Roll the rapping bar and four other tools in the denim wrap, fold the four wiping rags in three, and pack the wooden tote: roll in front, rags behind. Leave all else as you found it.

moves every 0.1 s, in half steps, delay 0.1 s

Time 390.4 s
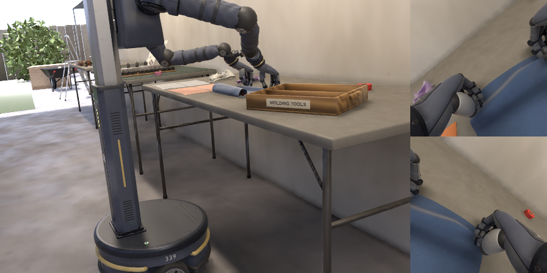C515 R567572715497600506592500539000t516544621i521557624m504558623r488557621l472559609e535493628 L547572758503600493408500461000t516454620i521445624m504442623r487444622l472442609e445529775

Rt501506498m500499500r500499500 L498512500
Rt501507498
Ri500494498m500498500r500498500l501499500
L498510500
Rl500499500
Rt500507497
Rl500499500
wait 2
R498508498 L498508500
R498504498 L498504500
R498498500 L498498500
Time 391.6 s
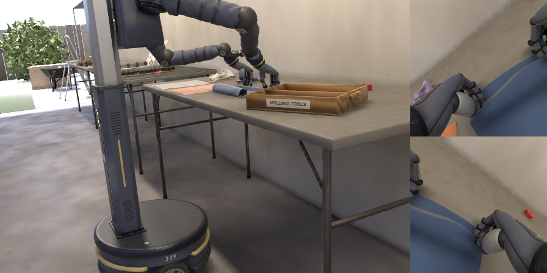C515 R567572715497600506592500539000t516544621i521557624m504557623r488555621l473556609e535493628 L547572758503600493408500461000t516454620i521445624m504442623r487444622l472443609e445529775

R500492500 L498492500
R500486500 L500486500
R500482500i499493498 L500484500
R498486498 L500486500
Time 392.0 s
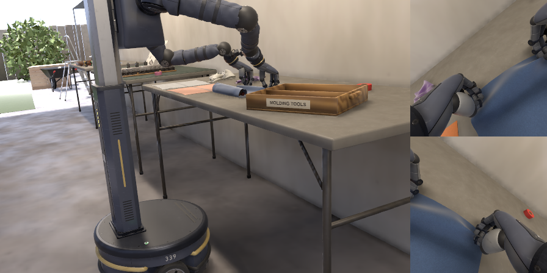C515 R566571715497600506592501539000t516544621i521557624m504557623r488555621l473556609e535493627 L546571758502600493408499461000t515453620i521445624m504442623r487444622l472443609e445529776

R500504500 L500504500t500507504i500501501m500501502r500505500l500505500
Rt501508497m500499500
Rr500499500 Lt500505503i500502501m500502501
Lt500499501i500504500m500504500
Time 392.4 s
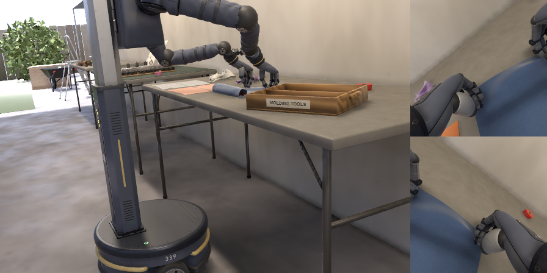C515 R566570715497600506592501539000t516544621i521557625m504557624r488554621l473556609e535493627 L546571758502600493408499461000t515458623i521445625m504442625r487448622l472446609e445529776

Rm500498500l500499500 Li500504500m500504500
L500498500t500509500i500493500m500495500r501493500l500492500
Ri500492498 L504498502502500498500
L508496503t500505500i500495500m500496500r500493500
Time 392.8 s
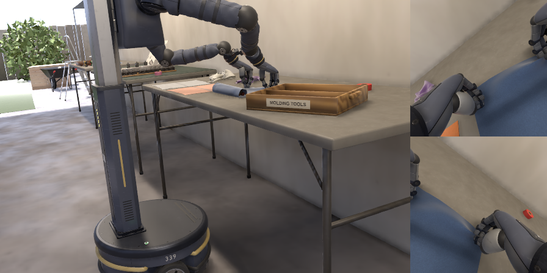C515 R566570715497600506592501539000t516544621i521557625m504556624r488554621l472556609e535493627 L546570758502600493408499461000t515460624i521446625m504445625r487448622l472446609e446529776

Rt501509497r500499500 L510496505502500496500t500509500i500491500m500492500r500489500l500491500
Ri499492497m500498499l500499500 L510496505502500496500t500506500i500494500m500494500r499491500l500492500
L508502503t500512500i500488500m500489500r500487500l500487500
Rt501510496r500499500 L506506502
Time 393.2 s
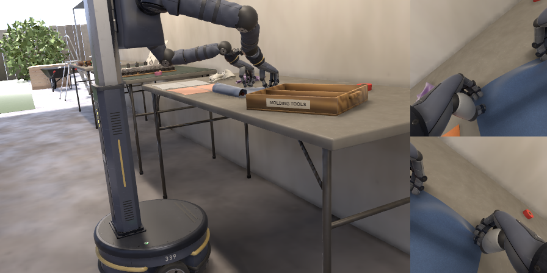C515 R566570715497600506592501539000t516544622i521556625m504556624r488553621l472555609e535493627 L548570759504600495408502461020t515471624i521436625m504435625r488436622l472434609e446528775

Rl500499500 L502508500
hold
hold
hold
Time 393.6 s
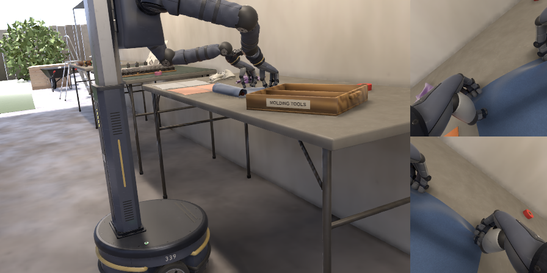C515 R566570715497600506592501539000t516545622i521556625m504555624r488552621l472554609e535493627 L549571759504600495408502461036t515479624i521428625m504428625r488427622l472425609e447529775

hold
L500502500
L500506500
L500508500
L500508500
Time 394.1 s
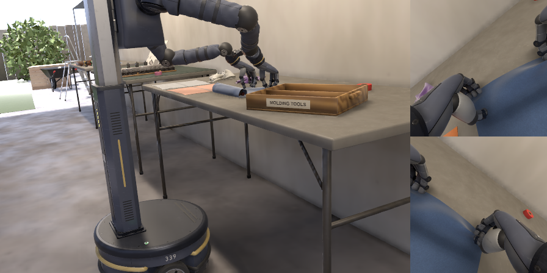C515 R566570715497600506592501539000t516545622i521556625m504555624r488552621l472554609e535493627 L549572759504600495408502461036t515479624i521428625m504428625r488427622l472425609e447529775

L500510500
hold
hold
Lt501499500
L500512500t502499500
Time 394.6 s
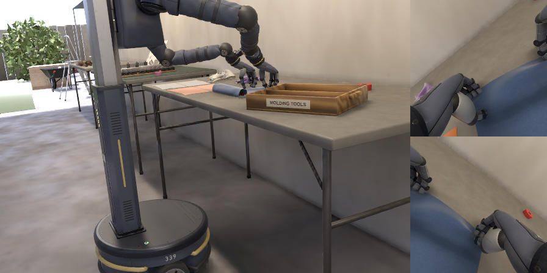C515 R566570715497600506592501539000t516545622i521556625m504555624r488552621l472554609e535493627 L549572759504600495408502461036t514479624i521428625m504428625r488427622l472425609e447529774

hold
Lt502499501
hold
Lt503499501
L498512500
L496512500
L496510500
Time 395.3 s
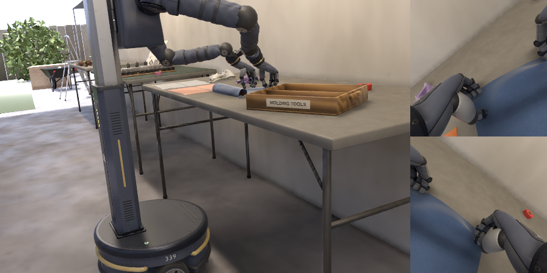C515 R566570715497600506592501539000t516545622i521556625m504555624r488552621l472554609e535493627 L550572759504600495408502461036t514479625i521428625m504428625r488427622l472425609e447529774

L494510498t503499500
L494512498500500502500
hold
L498510498498500502500t503502500
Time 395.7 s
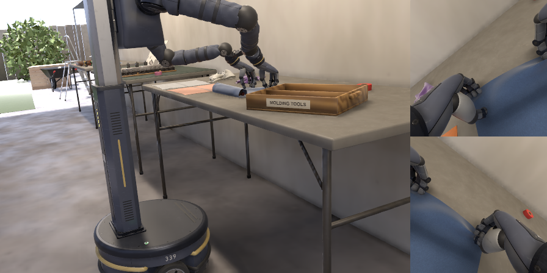C515 R566570715497600506592501539000t516545622i521556625m504555624r488552621l472554609e535493627 L549572759504600495408501462033t515476624i521428625m504428625r488427622l472425609e446529775

hold
Lt502503500m500499501
hold
Lt501503501
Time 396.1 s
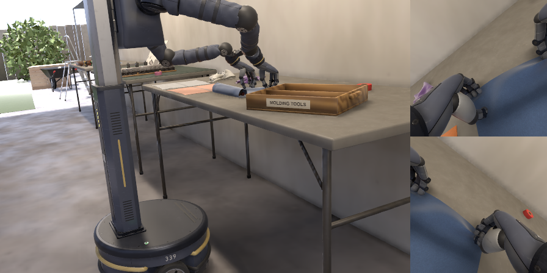C515 R566570715497600506592501539000t516545622i521556625m504555624r488552621l472554609e535493627 L549572759503600494408501462034t516477624i521428625m504429624r488427622l472425609e447529775

Lt500503501
L498510500
Lt499501500i500502500m500500501r500502500l500501500
Lt499496499i500503499r500506500l500506500
Lt499490498i499505499m500502500
Lt500488498i499506499r500504500
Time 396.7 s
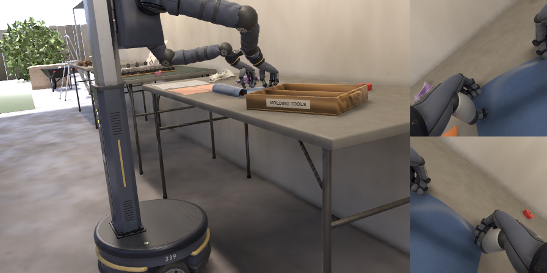C515 R566570715497600506592501539000t516545622i521556625m504555624r488552621l472554609e535493627 L549572759504600494408501462032t516476624i521430625m504429625r488431622l472429609e447529775

L496512498t500490498m500503500r500502500l500502500
Lt500492498i500505499m500503500r500502500l500502500
Lm500503500r500503500l500503500
L496510498t500498500r500503500l500503500
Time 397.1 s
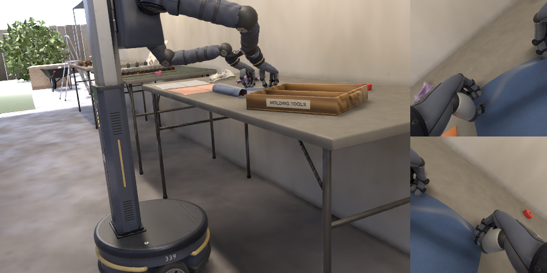C515 R566570715497600506592501539000t516545622i521556625m504555624r488552621l472554609e535493627 L549572759504600494408501462014t516464621i520436624m504433624r488434622l472432609e446529775

L496510498t500499500i500501500m500502501r500503500l500503500
L494510498t500498500i500502500
Lt500496499i500503500m500502501
L494512500t501494499i500504500m500502501r500502500l500501500
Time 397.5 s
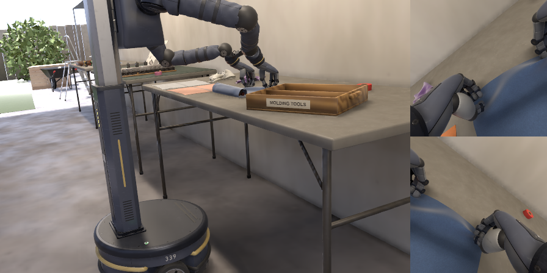C515 R566570715497600506592501539000t516545622i521556625m504555624r488552621l472554609e535493627 L548572758504600494408501462009t516462621i521439624m504436623r488438622l472436609e446529774

Lt501494499i500504500m500502501l500502500
L494512500t500495499m500502501r500502500l500503500
Li500503499m500502501r500503500l500503500
L494512498l500503500
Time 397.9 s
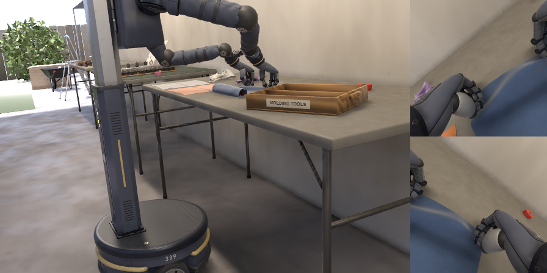C515 R566570715497600506592501539000t516545622i521556625m504555624r488552621l472554609e535493627 L548572758504600494408501462000t516455620i521443624m504440623r488440621l472438609e446529775

Li500503500m500501501r500502500
L494512498t500497499i500503500m500501501l500502500
Lt500496499r500501500
Lt501495499i500504499m500501501r500502500l500502500
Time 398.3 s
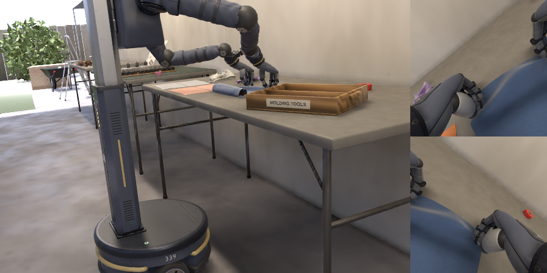C515 R566570715497600506592501539000t516545622i521556625m504555624r488552621l472554609e535493627 L548572758504600494408501462000t516455620i521444624m504442623r488443621l472441609e446529775

L494514498m500501501
Lm500502501
L494512498t501494498i500505499r500502500l500502500
hold
L494514500m500501500
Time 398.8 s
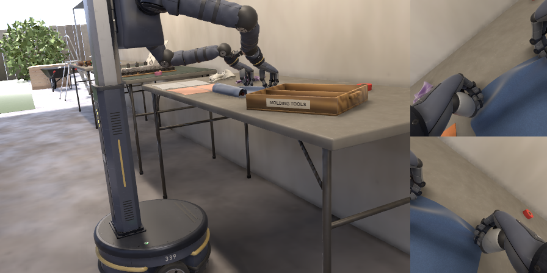C515 R566570715497600506592501539000t516545622i521556625m504555624r488552621l472554609e535493627 L548572758504600494408501462000t516455621i521444624m505444623r488445621l472443609e445529775

L492514499t501493497i500506498l501501500
Lm500501500r500501500
hold
Lt501494498
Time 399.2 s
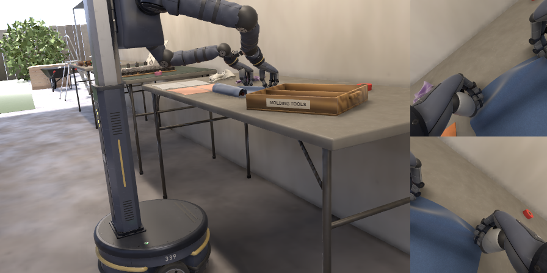C515 R566570715497600506592501539000t516545622i521556625m504555624r488552621l472554609e535493627 L547572758504600494408502462000t516454621i521445624m505445623r488446621l473444609e445530775

L496512500
Li499506498m500501500
Lt501493497l500501500
hold
Lm500501500
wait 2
L496508502
L498504502500498504500t501494498
L500498504t501495498i500505498
L502492504t501496499m500500501
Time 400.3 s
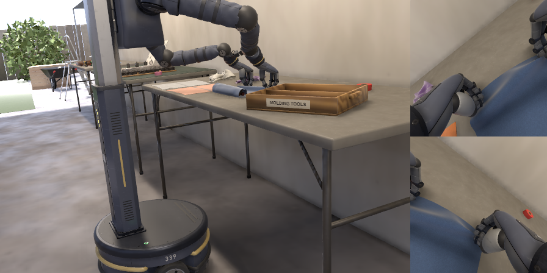C515 R566570715497600506592501539000t516545622i521556625m504555624r488552621l472554609e535493627 L547572758503600494408501461000t516454621i521445624m505446623r488447621l473446609e445530775

L504486504500500502500t500499500i500503499m500499501r499499500l500498500
L502484502t500508502i500497500m499495501r499494501l499493500
L500486500t499518503i500489501m499488501r500487500l498487500
L498490500t500512502i500494501m500495501r500493500l500493500
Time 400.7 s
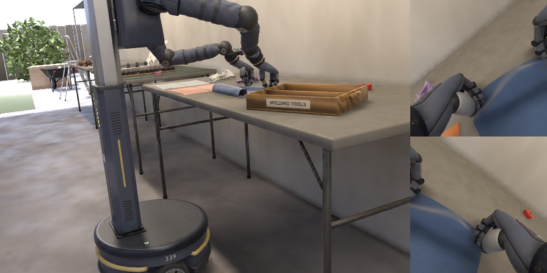C515 R566570715497600506592501539000t516545622i521556625m504555624r488552621l472554609e535493627 L547570759502600494408499461000t515456622i521444624m504444624r487445621l473443609e446529775

L496490498t500515501i500489501m500490501r501491500l500491500
L494492496t500505500i500497500m500497500r500496500l501496500
L494500496t500511500i500490500m500489500r500490500l500489500
L498506498t500514500i500487500m500486500r500486500l501488500
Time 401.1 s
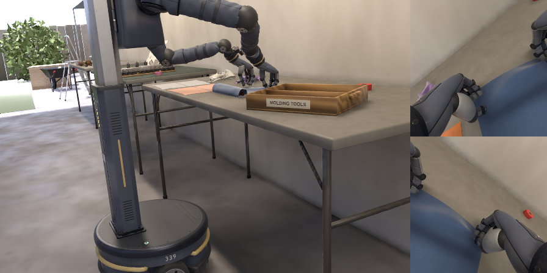C515 R566570715497600506592501539000t516545622i521556625m504555624r488552621l472554609e535493627 L547568758502600494408499461025t515473624i521433625m504433625r488434622l472432609e446528776

L500510500m500488500r500489500
L500510500i500493500r500492500l500493500
L498512500r500497500
L498512500
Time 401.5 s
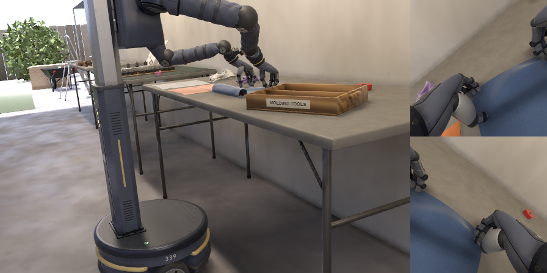C515 R566570715497600506592501539000t516545622i521556625m504555624r488552621l472554609e535493627 L546570758502600494408499461051t515486624i521421625m504420625r488421622l473419609e446529775

L498510500
L500508500
hold
hold
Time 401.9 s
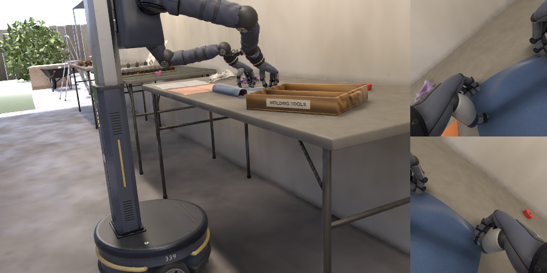C515 R566570715497600506592501539000t516545622i521556625m504555624r488552621l472554609e535493627 L546572758502600494408499461052t515487624i521420625m504420625r488419622l472418609e445529775

hold
L500504500
L500506500
L498508498m500499501
L498508498498500502500m500498501
hold
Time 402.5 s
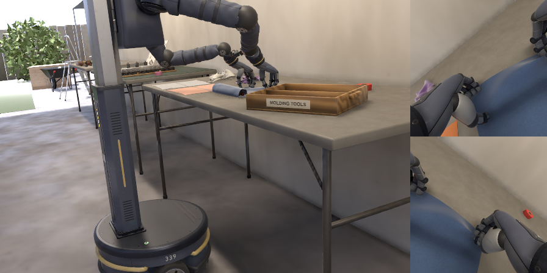C515 R566570715497600506592501539000t516545622i521556625m504555624r488552621l472554609e535493627 L546572758502600494408500461052t515487624i521420625m504420625r488419622l472418609e445530775

L500510500
hold
Lm501498502
hold
Lm501497502
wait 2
L496510498500500502500t500497500i500502500m500499501r500506500l500506500
Lt500491499i500504499m500501500
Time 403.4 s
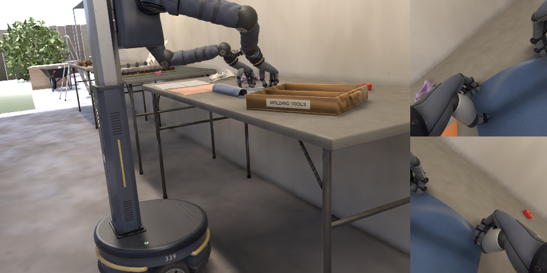C515 R566570715497600506592501539000t516545622i521556625m504555624r488552621l472554609e535493627 L546572758502600494408500461052t515487624i521420625m504421625r488419622l472418609e445530775

L494510496500500500500t501486499i499507499m500503500
L494510496t501483498i499509499m500506500r500503500l500503500
L494510498t501485498i500508500m500506500r500503500l500503500
L494510500t501488498i500507500m500507500r500505500l500504500
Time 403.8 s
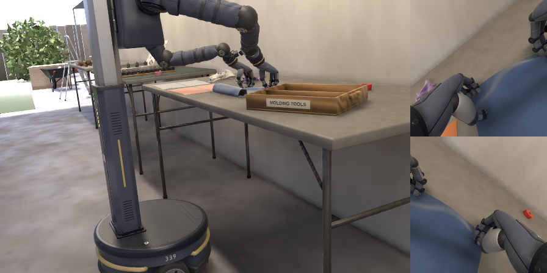C515 R566570715497600506592501539000t516545622i521556625m504555624r488552621l472554609e535493627 L546572758504600495408501461036t516476623i521427625m504423624r488425622l472424609e444530774

L494508500t500491498i500506499m500507500r500506500l500506500
L494508498t500498499r500506500l500506500
L494508498t500500501i500503500m500504501r500506500l500506500
L492508499500500500500t499504502i500500501
